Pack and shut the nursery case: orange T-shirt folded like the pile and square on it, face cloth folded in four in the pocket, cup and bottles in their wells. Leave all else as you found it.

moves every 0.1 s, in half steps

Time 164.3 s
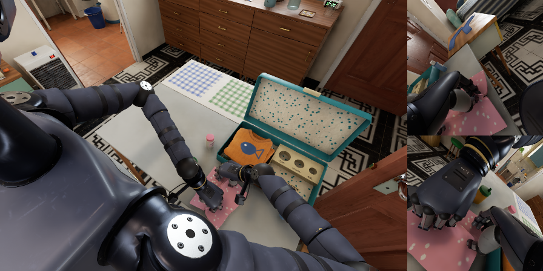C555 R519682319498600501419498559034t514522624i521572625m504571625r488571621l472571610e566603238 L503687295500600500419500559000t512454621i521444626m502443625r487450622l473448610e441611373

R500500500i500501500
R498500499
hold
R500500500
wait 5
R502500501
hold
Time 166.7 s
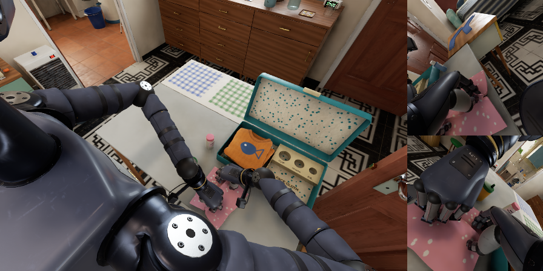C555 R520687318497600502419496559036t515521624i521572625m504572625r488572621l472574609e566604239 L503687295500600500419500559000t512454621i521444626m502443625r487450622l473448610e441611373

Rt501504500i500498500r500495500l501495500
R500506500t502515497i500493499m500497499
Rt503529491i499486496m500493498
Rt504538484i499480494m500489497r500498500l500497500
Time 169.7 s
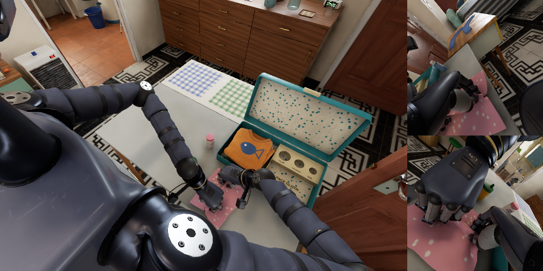C555 R520686318496600503421496561012t515534624i521561626m504561625r488561622l472563610e566604238 L503687295500600500419500559000t512454621i521444626m502443625r487450622l473448610e441611373

R501494498500504500500t499491501i500503500m500503500r500503500l500504500
R504494498500504500500t500490500i500507500m500507500r500507500l500507500
R506496497502504501500t500498500i500503500m500502500r500503500l500503500
R507494495502504501500t500494500i500508500m500508500r500509500l500508500
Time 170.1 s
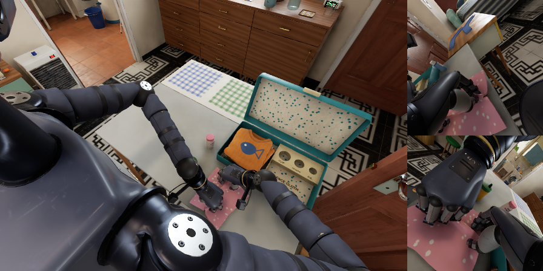C555 R521685317496600503423495563027t515525625i521567626m504567625r488567622l472569610e566603236 L503687295500600500419500559000t512454621i521444626m502443625r487450622l473448610e441611373

R506494494500504500500
R505496496500504500500
hold
R500500500
hold
Rt501498500i500503500m500502500r500502500l500503500
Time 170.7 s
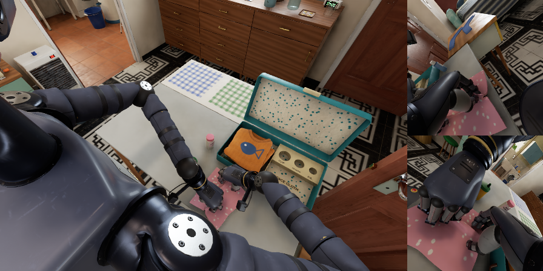C555 R522684316496600504424495565037t514521625i521572626m504573625r488574622l472575610e566602234 L503687295500600500419500559000t512454621i521444626m502443625r487450622l473448610e441611373

R502502497500504500500
R501504494498510499500m500502500
R502506492498512499500t500496500i500503500m500503500r500503500l500503500
R503506495498510499500m500503500
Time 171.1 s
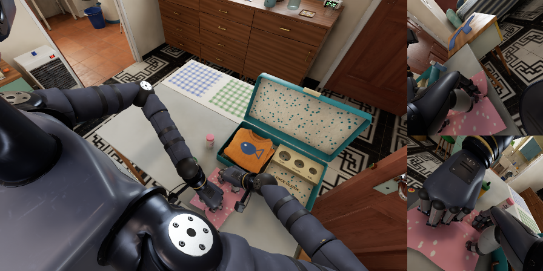C555 R522685315497600503427496568041t515519625i521575626m504575625r487576622l472578610e566601233 L503687295500600500419500559000t512454621i521444626m502443625r487450622l473448610e441611373

R502508497498506499500
R501510498
R500510500
R499510502
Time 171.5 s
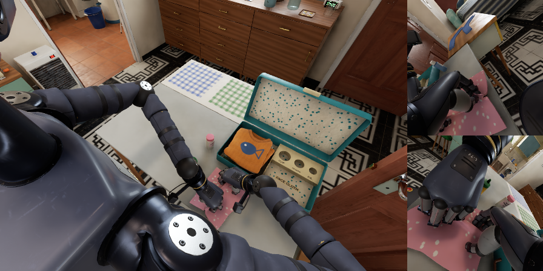C555 R522687315498600502430497571047t515516625i521577626m504578625r487578622l472580610e566602233 L503687295500600500419500559000t512454621i521444626m502443625r487450622l473448610e441611373

hold
R500510500t500502500i500499500r500497500l500497500
Rt500508499i500496499m500498500r500494500l500494500
R502510501502498501500t501515498i500492499m500496500
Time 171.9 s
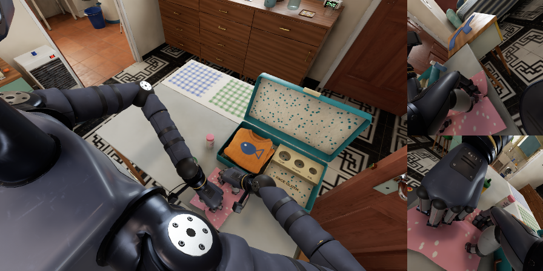C555 R522687315498600502430497571047t515515625i521577626m504578625r487576622l472578610e566602234 L503687295500600500419501559000t512454621i521444626m502443625r487450622l473448610e441611373

R500510500501496503500t502527494i499487498m500493499
R500510500501496503500t503537488i499482496m500490498r500497500l500498500
R499508502t503530489i499483495m500490497r500495500l500495500
R500506500502496501500t501513496i500489497m500492499r500493500l500493500
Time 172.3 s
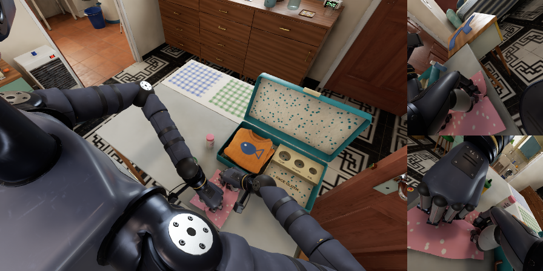C555 R522687315497600503428496569006t517545618i520563623m504569624r487571622l472573610e566603234 L503687295500600500419501559000t512454621i521444626m502443625r487450622l473448610e441611373

Rt500502501i500493499m500495500r500494500l500493500
Rt499498502i500495500m500497501r500495500l501495500
R500506500499496502500t499496502r500496500l501496500
Rt499496502i500496499r500496500l500497500
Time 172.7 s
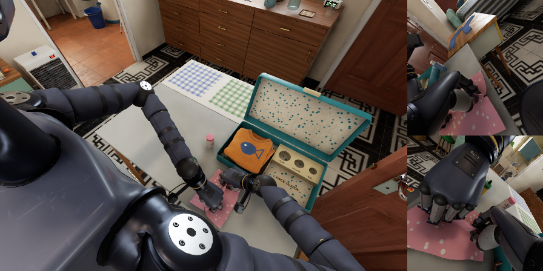C555 R522687316496600504426495568006t517543620i520562624m504565624r487563622l473565610e566603234 L503687295500600500419501559000t512454621i521444626m502443625r487450622l473448610e441611373

R499508502500496500500t499496502i500497500l500497500
R497506501t500499501i500497500m500498500
R497506501499498502500t501508498i500494499m500497500r500499500
R497506501499496502500t502516494i500490497m501494499r500499500l500499500
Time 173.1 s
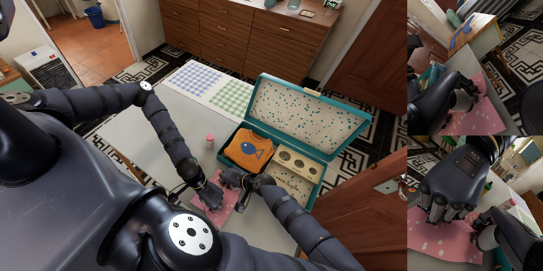C555 R521687316496600504425494566006t516540621i520560624m504563624r487560622l473562610e566603235 L503687295500600500419500559000t512454621i521444626m502443625r487450622l473448610e441611373

R496506502t503522490i500487495m501493498r500498500l500498500
R495506504500496500500t503524488i500484494m501492497r500498500
R495506504t503526486i499483493m500491497r500498500l500498500
R495506504501496503500t503527486i499482493r500498500
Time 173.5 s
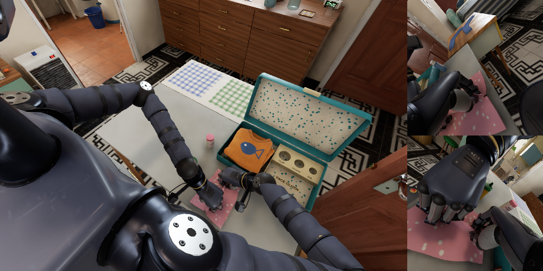C555 R520687317495600504424494564003t517542621i521559624m504561624r487558622l472560610e566604236 L503687295500600500419500559000t512454621i521444626m502443625r487450622l473448610e441611373

R495506504t503528485i499481492m500490496r500498500l500498500
R495506504500496500500i500480492r500498500
R494506506500496500500t503528484i499479492m501490496r500498500l500498500
R494506506
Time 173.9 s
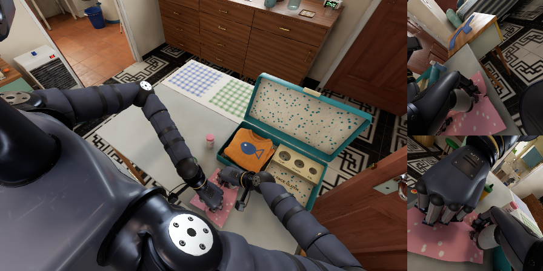C555 R519687318494600505422492562002t517543621i521560625m504560624r487556622l472558610e565605237 L503687295500600500419500559000t512454621i521444626m502443625r487450622l473448610e441611373

R498506503500498500500t503529484m501489496
Ri500479491r500499500l500499500
Ri501478491
Rt504530483m500489495r500498500l500499500
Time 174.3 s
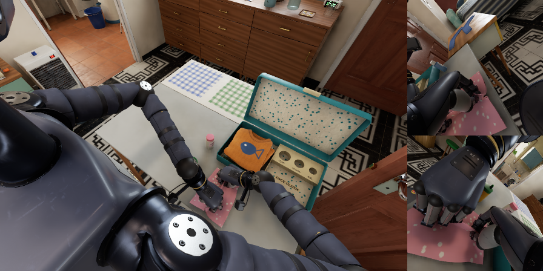C555 R519687318494600505422492562001t517543621i522560625m504559625r487555622l472556610e565605237 L503687295500600500419500559000t512454621i521444626m502443625r487450622l473448610e441611373

hold
Rt502530483i491481492m500488495l500499500
Rl500499500
R501504498r500499500l500499500 L499504502
